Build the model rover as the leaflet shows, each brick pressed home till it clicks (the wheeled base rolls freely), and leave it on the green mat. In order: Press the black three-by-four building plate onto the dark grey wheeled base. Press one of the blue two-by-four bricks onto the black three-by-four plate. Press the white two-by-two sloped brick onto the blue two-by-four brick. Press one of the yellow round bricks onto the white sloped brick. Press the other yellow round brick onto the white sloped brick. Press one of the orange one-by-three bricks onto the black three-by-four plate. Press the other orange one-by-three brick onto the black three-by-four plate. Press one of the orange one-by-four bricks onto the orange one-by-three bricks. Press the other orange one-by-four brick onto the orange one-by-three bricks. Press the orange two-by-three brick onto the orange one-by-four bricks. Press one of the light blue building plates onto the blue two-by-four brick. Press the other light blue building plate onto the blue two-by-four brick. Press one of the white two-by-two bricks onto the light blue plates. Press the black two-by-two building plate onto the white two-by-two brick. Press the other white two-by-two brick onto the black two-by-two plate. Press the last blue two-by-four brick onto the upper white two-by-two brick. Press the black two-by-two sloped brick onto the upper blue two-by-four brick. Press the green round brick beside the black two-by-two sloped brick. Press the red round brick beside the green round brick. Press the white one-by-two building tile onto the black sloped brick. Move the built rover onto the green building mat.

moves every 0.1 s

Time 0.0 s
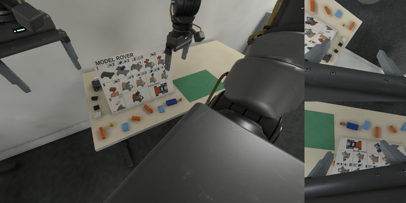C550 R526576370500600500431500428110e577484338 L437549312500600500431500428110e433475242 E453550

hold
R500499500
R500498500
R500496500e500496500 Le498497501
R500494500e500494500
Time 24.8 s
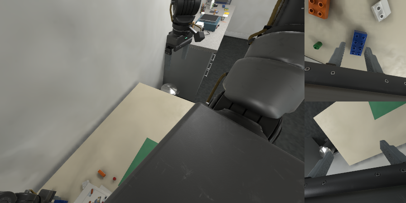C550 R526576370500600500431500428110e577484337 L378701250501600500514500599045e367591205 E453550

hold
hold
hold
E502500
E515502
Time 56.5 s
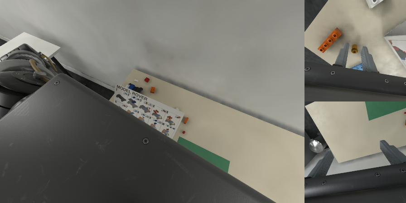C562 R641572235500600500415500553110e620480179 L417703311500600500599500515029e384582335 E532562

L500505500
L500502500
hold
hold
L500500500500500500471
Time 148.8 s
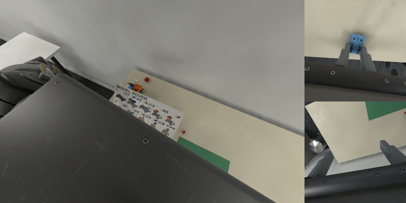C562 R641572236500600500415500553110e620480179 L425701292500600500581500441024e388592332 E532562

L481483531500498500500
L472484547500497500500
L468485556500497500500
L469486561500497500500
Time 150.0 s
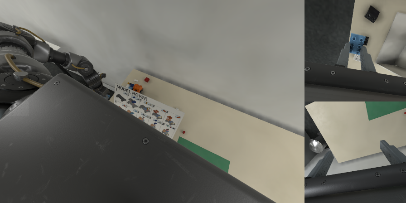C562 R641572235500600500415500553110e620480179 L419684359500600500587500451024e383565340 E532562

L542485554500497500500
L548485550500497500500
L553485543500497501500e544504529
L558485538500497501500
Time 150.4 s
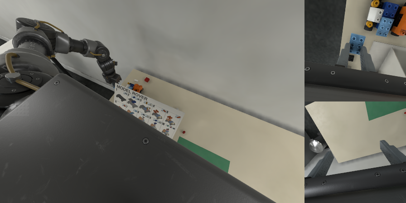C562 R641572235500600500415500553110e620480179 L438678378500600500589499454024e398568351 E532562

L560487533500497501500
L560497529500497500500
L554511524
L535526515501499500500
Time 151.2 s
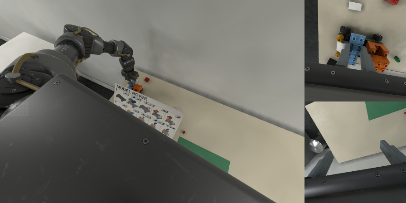C562 R641572235500600500415500553110e620480179 L462688389500600500591500458024e426578359 E532562

L500502499500500500500
hold
hold
hold
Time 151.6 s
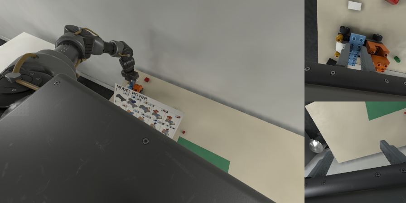C562 R641572236500600500415500553110e619480179 L461688389500600500591500458024e426579359 E532562

L499502500
L498503500500499500500
L499503499
L500502499
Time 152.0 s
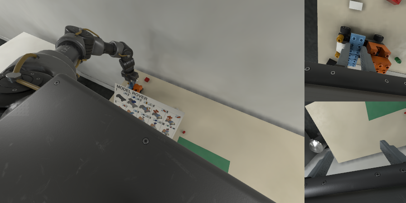C562 R641572236500600500415500553110e620480179 L461689389500600500591500458024e426579359 E532562

hold
hold
L499500500
hold
hold
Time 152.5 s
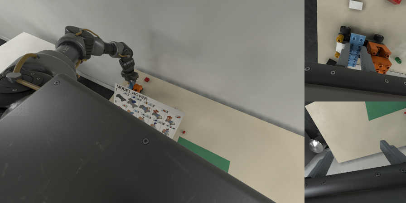C562 R641572236500600500415500553110e620480179 L461690389500600500591500458024e426580359 E532562

hold
L500501499
L500503499
L500503499
L499502499
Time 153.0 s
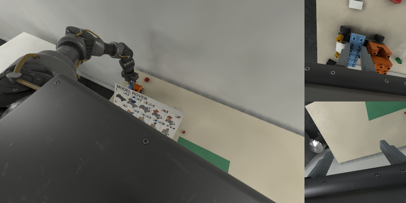C562 R641572236500600500415500553110e620480179 L461690389500600500591500458024e426580359 E532562

L499502499
hold
L499504499
L500507499
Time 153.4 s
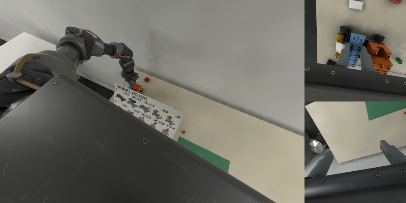C562 R641572236500600500415500553110e619480179 L461690389500600500591500458024e426580359 E532562

L500509499
L499510499
hold
hold
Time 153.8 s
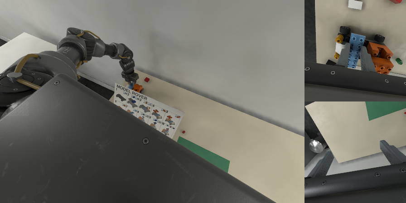C562 R641572236500600500415500553110e619480180 L461691390500600500591500458024e426581360 E532562

hold
L499504500500500500500
L500502500
L500501500
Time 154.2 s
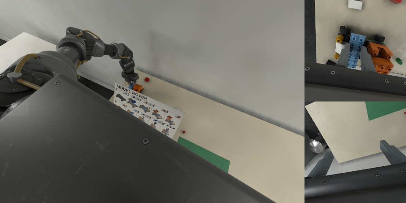C562 R641572236500600500415500553110e620480179 L461691389500600500591500458024e426581359 E532562

L500501500500500500514
L500501500500500500507
L500501500
hold
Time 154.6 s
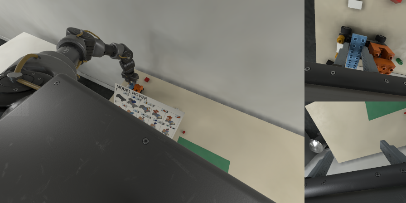C562 R641572236500600500415500553110e619480179 L461691389500600500591500458031e426581359 E532562

L500498501
L500491500
L500482500
L500471499
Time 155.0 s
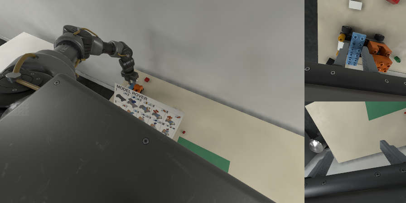C562 R641572235500600500415500553110e619480179 L461687389500600501591500458031e425579359 E532562

L497464497500498500500
L479466490500488500500e467476497
L460477480500476500514
L447496471499468500500
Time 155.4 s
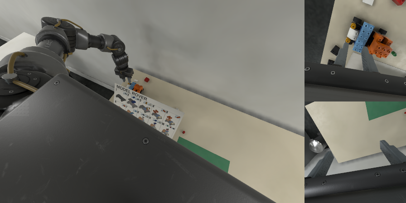C562 R641572236500600500415500553110e619480179 L451676384500600501597500477031e412571358 E532562

L447512467499466500500
L450521463499467500500
L454522460500467500500
L459521456500467500500
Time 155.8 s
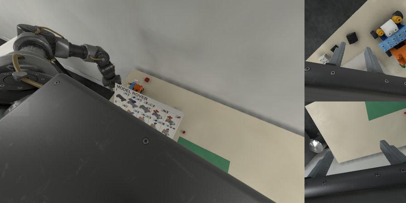C562 R641572235500600500415500553110e620480179 L433684369500600501597500522045e396572348 E532562

L462522453500466500500
L466522449500467499500
L469521448500467499500e478500481
L475519450500470499500
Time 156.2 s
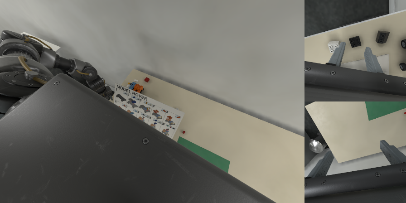C562 R641572236500600500415500553110e620480179 L420692350500600501578500562045e385572340 E532562

L482517456499473500500
L488515465499480500500
L493512475500486500500
L496507486500493500500
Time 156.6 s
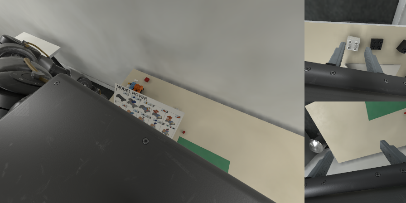C562 R641572236500600500415500553110e620480179 L415697338500600500560500580045e381574336 E532562

L499503494
hold
L501500501500500500500
hold
hold
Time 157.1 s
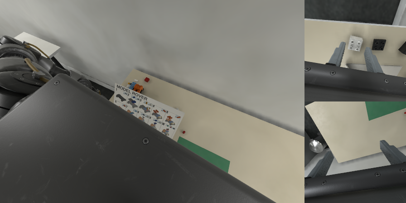C562 R641572235500600500415500553110e620480179 L415698337500600500559500581045e381574335 E532562

L500508500
L499515500
L499517500
L499512500
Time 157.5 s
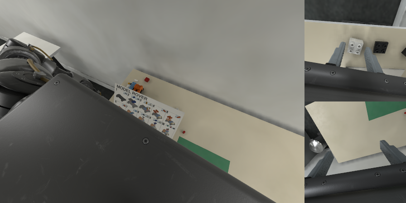C562 R641572236500600500415500553110e620480179 L415702337500600500559500581045e383578336 E532562

L501508500
L500505500
hold
hold
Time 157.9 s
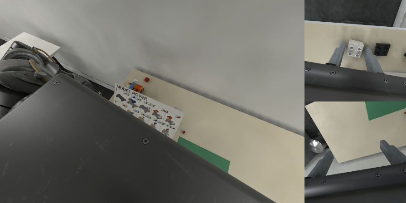C562 R641572236500600500415500553110e620480179 L415704337500600500559500581045e384579336 E532562

hold
L500500500500501500471
hold
L500500500500500500500
hold
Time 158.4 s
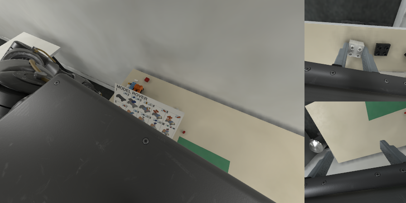C562 R641572236500600500415500553110e620480179 L415704337500600500559500580030e384579336 E532562

hold
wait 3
L500494500
L499488502
L498480517500499500500
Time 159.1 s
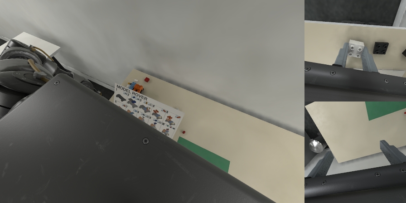C562 R641572236500600500415500553110e620480179 L415701338500600500559500580030e383578336 E532562

L497476535500497500500
L500477552500496500500
L503480563500496500500
L512483566500496500500
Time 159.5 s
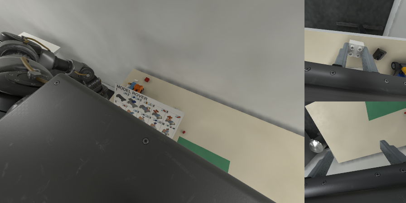C562 R641572236500600500415500553110e620480179 L415693358500600500555500583030e384573338 E532562

L521484564500495500500e526502522
L534484557500495500500e533504525
L544483548500495501500
L554483536500495501500
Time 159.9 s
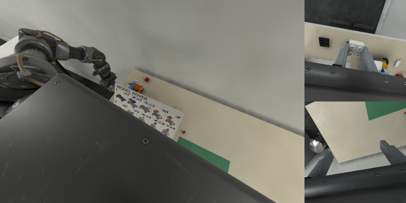C562 R641572235500600500415500553110e620480179 L429687379500600500550500587030e395574347 E532562

L560484527500495501500
L562489516500495500500
L559495508500496500500
L549503502500497500500
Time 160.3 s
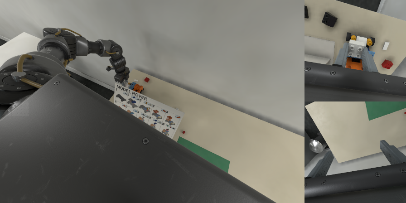C562 R641572236500600500415500553110e620480179 L452683385500600500544500590030e410578355 E532562

L537508501501498500500
L520511500
L508510500
L500506500
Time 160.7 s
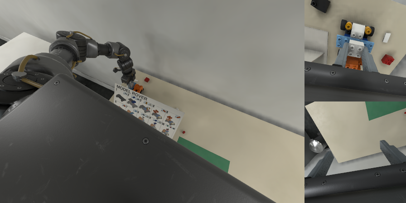C562 R641572235500600500415500553110e620480179 L460687385500600500543500590030e419582356 E532562

hold
hold
hold
L501502499500499500500
L502503498
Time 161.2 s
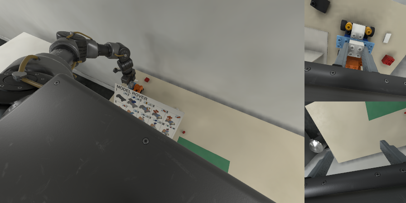C562 R641572236500600500415500553110e620480179 L460687385500600500543500590030e419582356 E532562

L502504498
hold
hold
hold
L500502500
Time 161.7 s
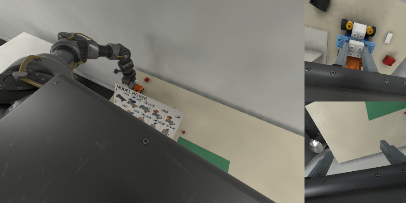C562 R641572236500600500415500553110e620480179 L460688384500600500542500591030e420583356 E532562

L500504501
L500504502
L500502502500501500500
L501503502
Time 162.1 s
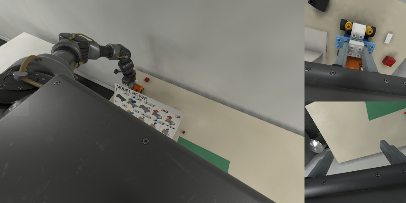C562 R641572236500600500415500553110e620480180 L460689385500600500543500590030e420583356 E532562

L501503502
L501505501500500500500
L501507501
L501508500
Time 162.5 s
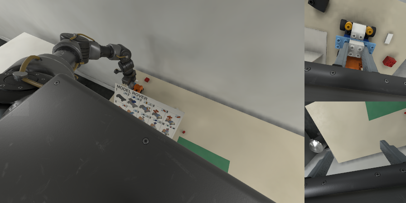C562 R641572236500600500415500553110e620480180 L460690386500600500543500590030e421584357 E532562

L500508501
hold
L500507501
hold
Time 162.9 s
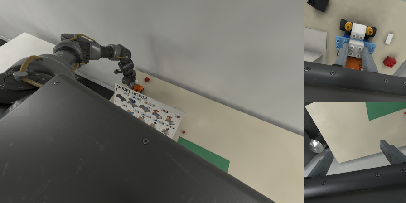C562 R641572236500600500415500553110e620480180 L460690386500600500543500590030e421584357 E532562

hold
hold
hold
hold
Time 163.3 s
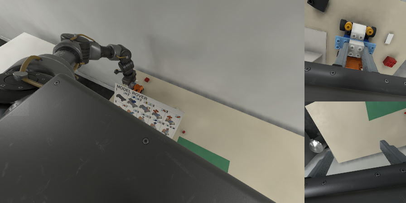C562 R641572236500600500415500553110e620480180 L460690386500600500543500590030e421584357 E532562

L500504501
L500502500500499500500
hold
L500502500500499500515
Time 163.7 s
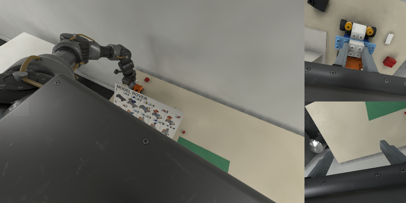C562 R641572236500600500415500553110e620480179 L460690385500600500542500591030e421584356 E532562

L500502500500500500507
hold
hold
L501498500
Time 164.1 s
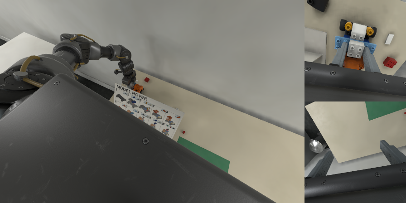C562 R641572236500600500415500553110e620480179 L460691385500600500542500591037e421584356 E532562

L500486500e497489504
L497475499
L481472496
L462480491499500500504
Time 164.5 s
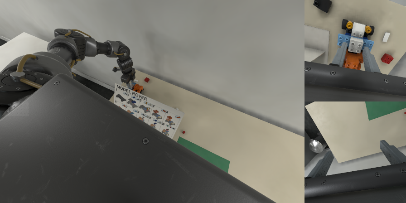C562 R641572235500600500415500553110e619480179 L458684384500600500542500591037e416579356 E532562

L450496485
L449510480
L452519472500501500500
L456521466
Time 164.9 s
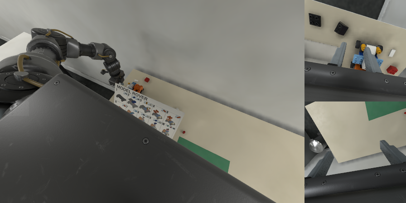C562 R641572235500600500415500553110e620480179 L440685377500600500543500591041e401576350 E532562

L462523458
L469522455
L476521456
L483518460
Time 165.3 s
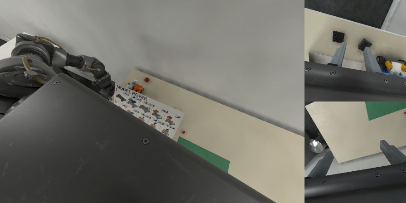C562 R641572236500600500415500553110e620480179 L426694361500600500543500590041e390577343 E532562

L489516469
L494514478500501500500
L497509488e500502499
hold
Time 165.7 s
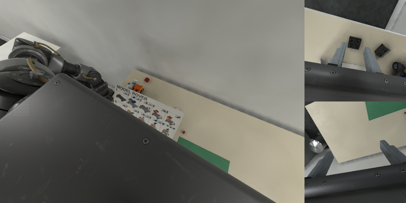C562 R641572236500600500415500553110e620480179 L423699351500600500544500590041e388579340 E532562

hold
hold
hold
L500505500
L500511500
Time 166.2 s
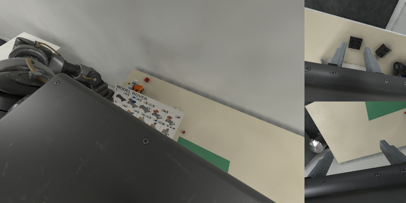C562 R641572236500600500415500553110e620480179 L423699351500600500544500590041e389579340 E532562

L500513500
L499511500
L499508500
L500505500
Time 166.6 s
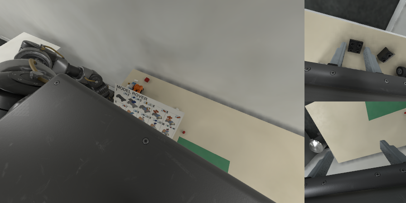C562 R641572235500600500415500553110e620480179 L423704351500600500544500590041e390582340 E532562

L500502500
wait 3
L500500500500500500469
hold
hold
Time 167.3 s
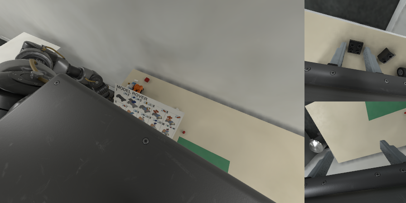C562 R641572236500600500415500553110e620480179 L423705351500600500544500590041e391583340 E532562

hold
hold
hold
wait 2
L500494500
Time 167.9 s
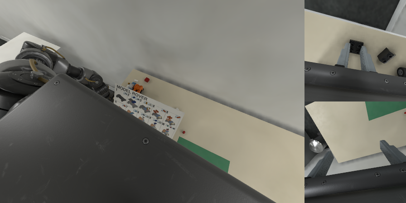C562 R641572236500600500415500553110e620480179 L423704351500600500544500590024e391583340 E532562

L501487502
L504478514
L509474527500499499500
L515471540
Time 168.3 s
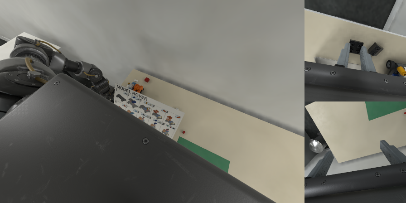C562 R641572236500600500415500553110e620480179 L425696358501600500543500590024e390578341 E532562

L522471545
L530471546
L535471544
L541471537500499501500e532495523
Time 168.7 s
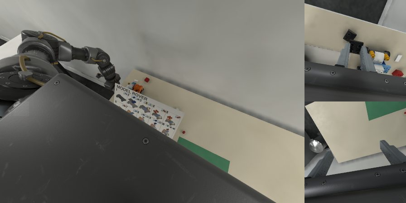C562 R641572235500600500415500553110e620480179 L437685375501600500543500590024e396576347 E532562

L544472531
L547480524
L546491518
L540503512
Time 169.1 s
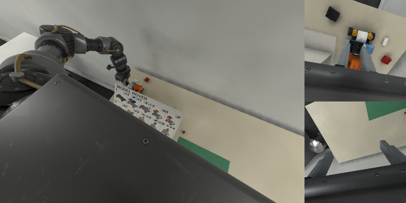C562 R641572236500600500415500553110e620480179 L454678384500600500542500591024e410575355 E532562

L530509507
L516511502
L506509500
L500506500
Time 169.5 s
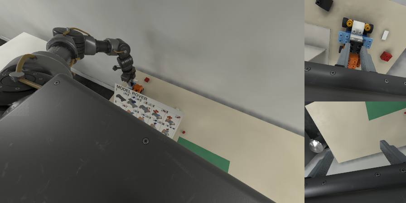C562 R641572236500600500415500553110e620480179 L460682385500600500542500591024e418579357 E532562

hold
hold
hold
L500501500
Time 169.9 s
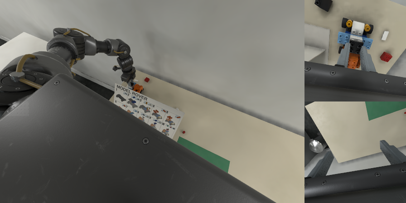C562 R641572235500600500415500553110e620480179 L460682385500600500542500591024e418579357 E532562

L500502499500499500500
L500503499
L500502500
hold
